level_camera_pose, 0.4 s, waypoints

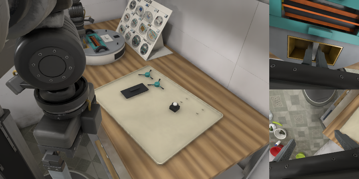R -96 332 220, 0 100 0, 16 0 99, 110. L -305 607 1112, 0 100 0, 44 0 -90, 11. Base. Camera 668, 0 64 76, 100 0 0
R476583305500600500516500599110 L424652528500600500544500410011 B500500500

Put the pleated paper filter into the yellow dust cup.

L424653528500600500544500410000
